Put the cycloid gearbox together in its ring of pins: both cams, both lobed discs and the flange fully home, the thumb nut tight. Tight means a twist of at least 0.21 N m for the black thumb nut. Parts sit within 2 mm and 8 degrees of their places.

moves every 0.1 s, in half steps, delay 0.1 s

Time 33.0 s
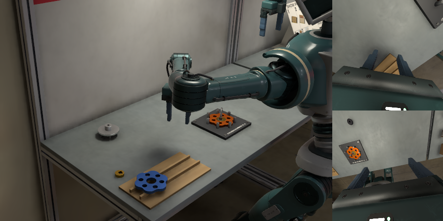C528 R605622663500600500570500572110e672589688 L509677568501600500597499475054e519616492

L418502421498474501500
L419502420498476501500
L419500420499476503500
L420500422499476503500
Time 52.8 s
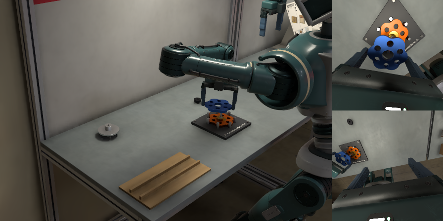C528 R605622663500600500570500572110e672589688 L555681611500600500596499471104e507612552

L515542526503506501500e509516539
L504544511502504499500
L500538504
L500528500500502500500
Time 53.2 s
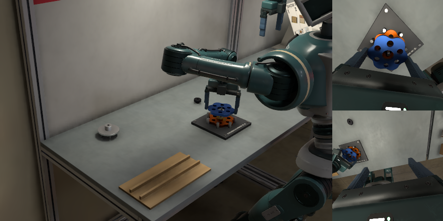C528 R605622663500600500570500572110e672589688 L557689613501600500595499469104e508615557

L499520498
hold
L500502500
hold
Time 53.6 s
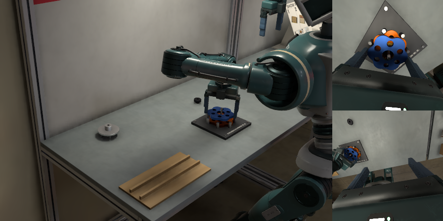C528 R605622663500600500570500572110e672589688 L557691613501600500595500468104e508617558

hold
L500498500
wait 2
L500500500
L500504500
L500506500
L500506500
L500508500499500498500
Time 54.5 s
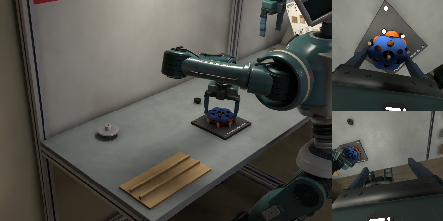C528 R605622663500600500570500572110e672589688 L557692613501600500595500468104e508618558

L499510498
L499510498
L500508500
L500510500
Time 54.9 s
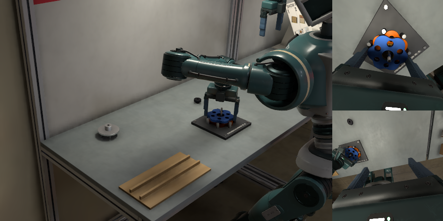C528 R605622663500600500570500572110e672589688 L557694613501600500595499468104e508619558

L500510500
L500510500
L500508500
L500506500
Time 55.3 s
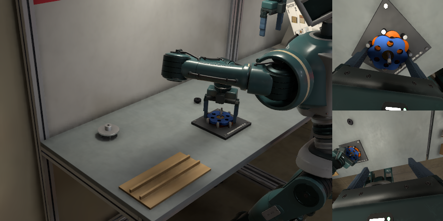C528 R605622663500600500570500572110e672589688 L557697613501600500595499468104e508620558

hold
hold
L500500500
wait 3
L500500500500500500510
hold
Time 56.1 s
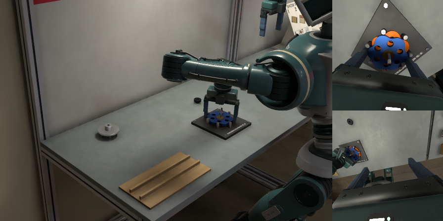C528 R605622663500600500570500572110e672589688 L557697613501600500595499468105e508620558

hold
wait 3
L500488500
L500474500
L500454500
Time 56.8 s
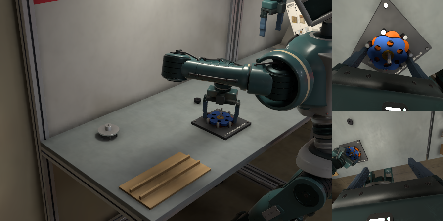C528 R605622663500600500570500572110e672589688 L557695613501600500595499468110e508619558

L497438499500500500460
L481424495500500500460
L459424490500500500460
L429448482500502500460
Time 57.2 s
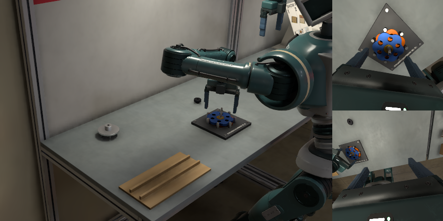C528 R605622663500600500570500572110e672589688 L554682612501600500595499468092e507612552

L405476478500502500467e491490426
L394494475e493498427
L392500476500502500500
L391502474
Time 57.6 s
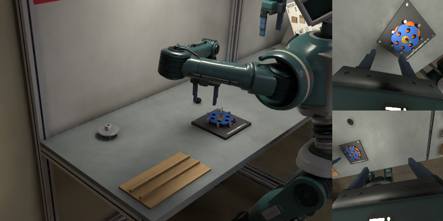C528 R605622663500600500570500572110e672589688 L534677608501600501594499467056e506611536

L391502474498502501500
L391500474499504503500
L393500473
L393500473e503498475
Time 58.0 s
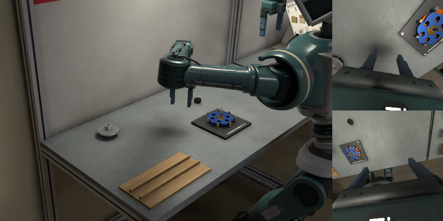C528 R605622663500600500570500572110e672589688 L511677603501600500593499464054e506614527

L394500475498502501500
L392498476
L392500476501504502500
L391500474
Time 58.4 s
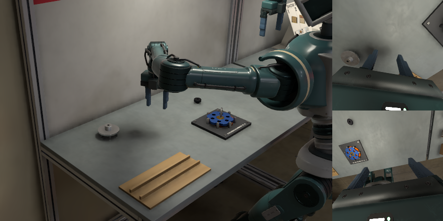C528 R605622663500600500570500572110e672589688 L489677598501600500593499463054e506614525

L394500475
L394500475498502501500
L395500477e496504540
L403504479499502503500e496504544
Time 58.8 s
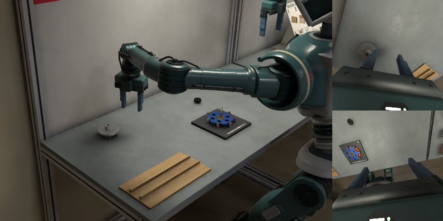C528 R605622663500600500570500572110e672589688 L466677593501600500592499461054e505616530

L417510482501502502500e498504548
L442522488e500512539
L464530494e500520528
L483530499
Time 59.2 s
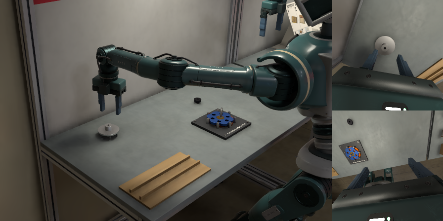C528 R605622663500600500570500572110e672589688 L451680590501600500592499460054e505618539

L496522500
L501512502
hold
hold
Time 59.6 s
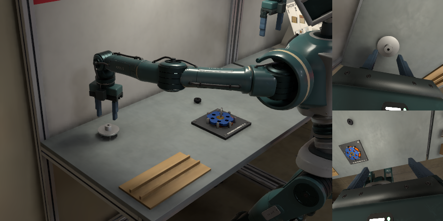C528 R605622663500600500570500572110e672589688 L449684590501600500592500461054e505620539

hold
hold
L501510502
L504524502500502500500
L505536504
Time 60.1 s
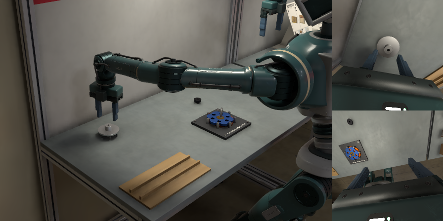C528 R605622663500600500570500572110e672589688 L450686590500600500592500460054e505621539

L504540502
L501538502
L500532500502500499500
L500522500
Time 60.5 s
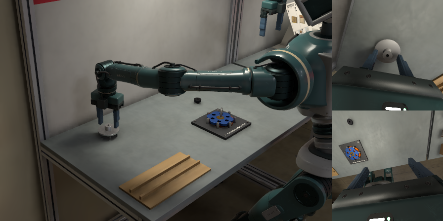C528 R605622663500600500570500572110e672589688 L450694590501600501592500460054e505625541

L500514500
L500508500
hold
hold
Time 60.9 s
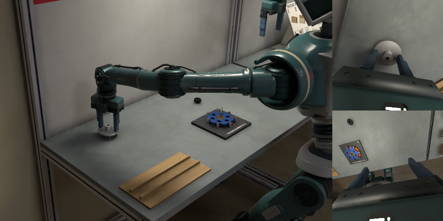C528 R605622663500600500570500572110e672589688 L450696590501600501592500460054e505626541

L500498500500500500460
L500500500500500500460
L500500500500500500460
L500500500500500500460
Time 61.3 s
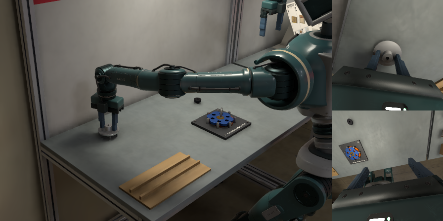C528 R605622663500600500570500572110e672589688 L450696590501600501592500460027e505626541

hold
hold
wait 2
L500486500
L500470500
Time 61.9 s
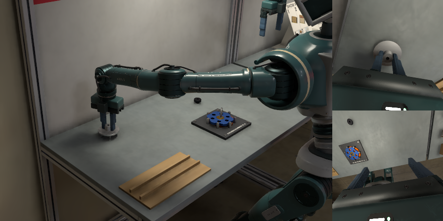C528 R605622663500600500570500572110e672589688 L450696590501600501592499460026e505626541

L500450500500502500500
L502434499e497466490
L507414500500504500500e499452487
L519406505500506500500
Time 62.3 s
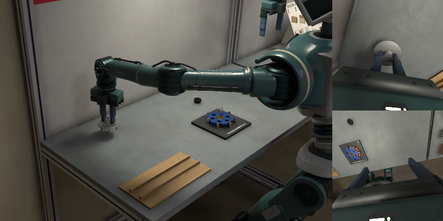C528 R605622663500600500570500572110e672589688 L450684590501600501591500459026e505619538

L552430513500510500500
L585462521500510500500
L604486526499512498500
L610494527499512498500
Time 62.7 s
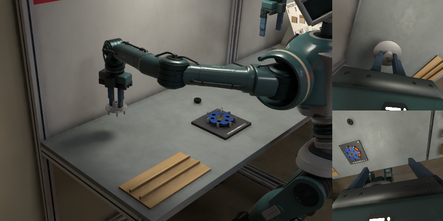C528 R605622663500600500570500572110e672589688 L463672593500600501588500453026e506614529

L613500528499514498500e505490474
L613502528502514499500
L613500528502516499500
L611500529499516498500
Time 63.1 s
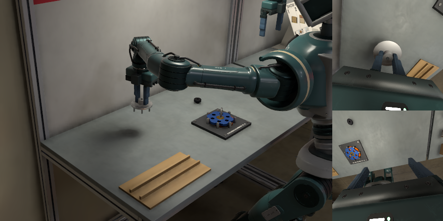C528 R605622663500600500570500572110e672590688 L486672598500600501583500444026e506612525

L611500529499516498500
L613500528500516500500
L611500526502516499500e499488529
L611500529501514497500
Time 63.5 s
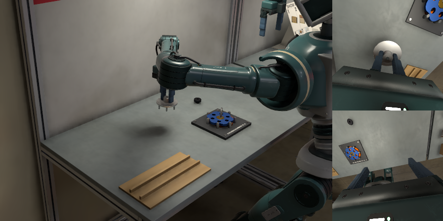C528 R605622663500600500570500572110e672589688 L510672604500600500576501435026e506611529

L611500529499514498500
L610500527500514500500
L607498527500514500500
L601500524502512499500
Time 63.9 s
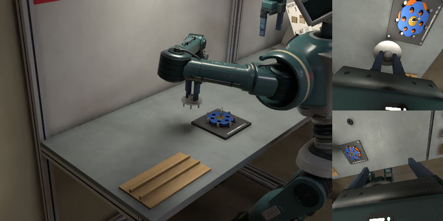C528 R605622663500600500570500572110e672589688 L533672609500600501569500427026e506609540

L591500523500510500500e508490563
L580500520500506500500e511486561
L569508517500506500500e511490554
L555518514
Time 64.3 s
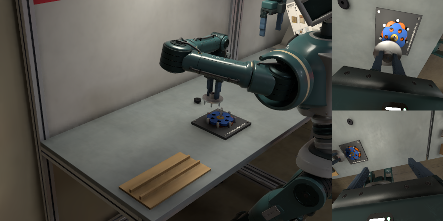C528 R605622663500600500570500572110e672589688 L551672613500600500564500423026e508607553

L533528508499504498500
L516532504
L505528501
L500518500
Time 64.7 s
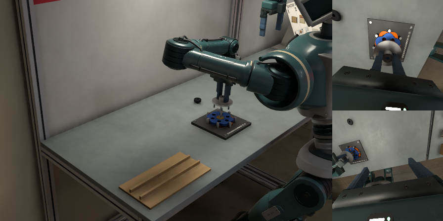C528 R605622663500600500570500572110e672590688 L558678614501600500562500422026e509610558

L500508500
hold
L500500500
hold
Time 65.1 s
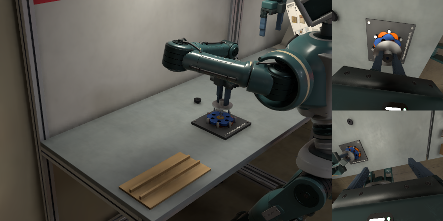C528 R605622663500600500570500572110e672590688 L558680614501600500562500422026e509611558

hold
L500500500
L498502501502502499500
L498506501
L500508500502500499500
L500508500
L500508500
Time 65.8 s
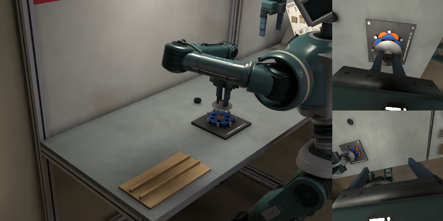C528 R605622663500600500570500572110e672590688 L558681615501600501562500421026e509612557

L500510500
L500510500
L500510500
L500510500
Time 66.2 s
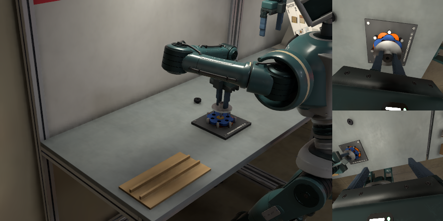C528 R605622663500600500570500572110e672590688 L558683615501600501562500421026e509613558

L500512500
L500512500
L500510500
L500510500
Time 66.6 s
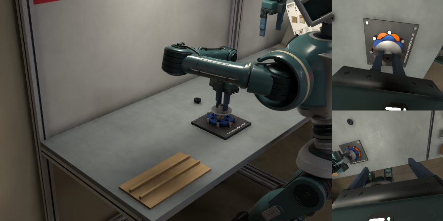C528 R605622663500600500570500572110e672590688 L558686615501600501562500421026e509615558

L500510500
L499510498
L499510498
L500512500
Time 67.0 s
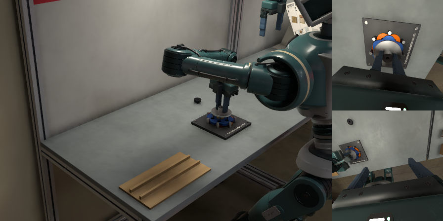C528 R605622663500600500570500572110e672590688 L558688615501600501562500421026e508616558

L500512500
L500510500
L500510500
L500510500
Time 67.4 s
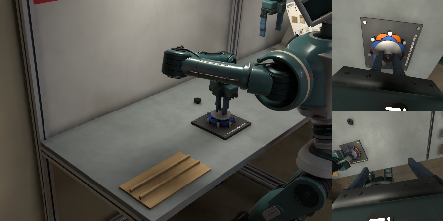C528 R605622663500600500570500572110e672590688 L558690615501600501562500421026e508618558

L500510500
L500508500
L500506500
hold
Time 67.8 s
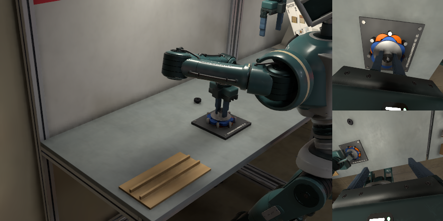C528 R605622663500600500570500572110e672590688 L558692615501600501562500421026e509619559

hold
L500500500
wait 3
L500500500500500500522
hold
hold
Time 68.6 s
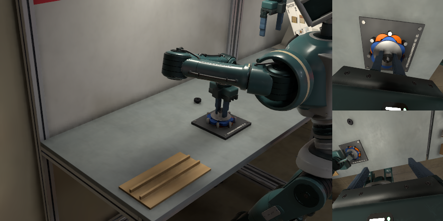C528 R605622663500600500570500572110e672590688 L558692615501600501562500421032e509619559

hold
hold
hold
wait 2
L500490500
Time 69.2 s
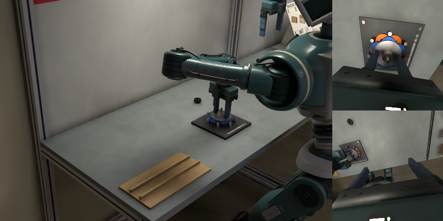C528 R605622663500600500570500572110e672590688 L558692615501600501562500421048e509619559

L500478500
L499458503500498500500
L498444508500492500508
L489440528500474500500
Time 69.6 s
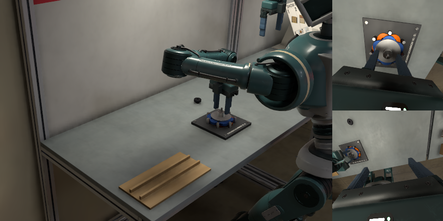C528 R605622663500600500570500572110e672590688 L557684615501600501564500423048e509615558

L479444550500454500500
L471464569500442500500
L467486573500436500500e519486543
L469498572500432500500
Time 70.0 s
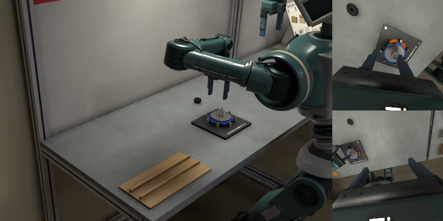C528 R605622663500600500570500572110e672590688 L552677628501600501588500453056e511611564

L470500570500432500500
L472500566500432500500
L472500566500434500500
L472500566500434500500
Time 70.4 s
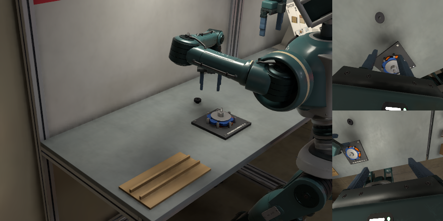C528 R605622663500600500570500572110e672590688 L546677642500600500600500500056e516611573

L472502566501432502500
L471504569501432502500e533502550
L470512570500434500500e536506548
L474530558500442500500
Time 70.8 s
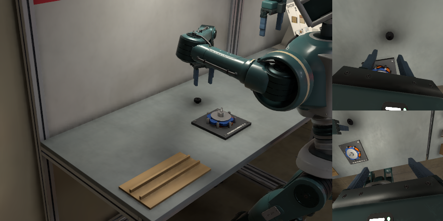C528 R605622663500600500570500572110e672589688 L540678657500600500588500548056e522613584

L481550542501450502500
L490554522501464502500
L495548508503476501500
L498536501503488501500
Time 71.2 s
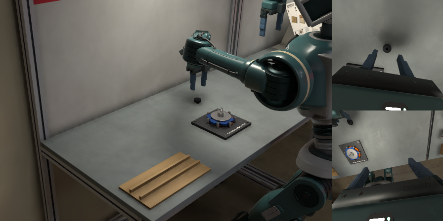C528 R605622663500600500570500572110e672590688 L538688663500600500571500571056e526619589

L498522501
L500510500500500500500
hold
hold
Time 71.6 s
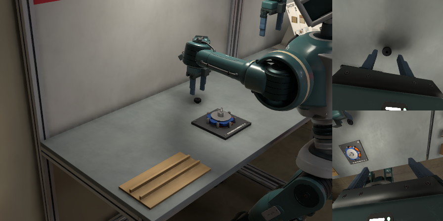C528 R605622663500600500570500572110e672590688 L538691663500600500569500572056e526621589

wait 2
Re502492503 L502510496
L504522495
L503532493
L503538493
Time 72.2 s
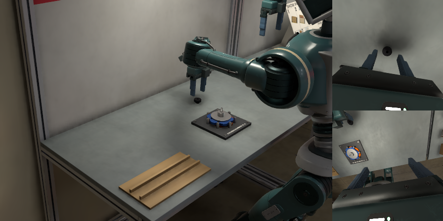C528 R605622663500600500570500572110e672589689 L538694662500600500570500572056e526622589

L501534497
L502528499
L500520500
L500514500
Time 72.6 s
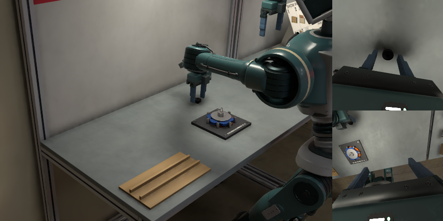C528 R605622663500600500570500572110e672589689 L539700661500600500570500572056e527625589

hold
hold
L501500502500500500460
L501500502500500500460
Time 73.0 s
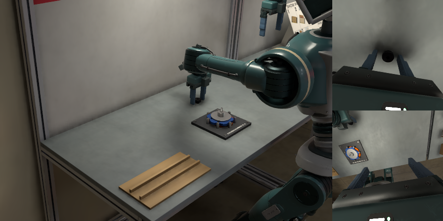C528 R605622663500600500570500572110e672589689 L539701661500600500569500572056e527626589

L500500500500500500460
L500500500500500500460
L500500500500500500462
hold
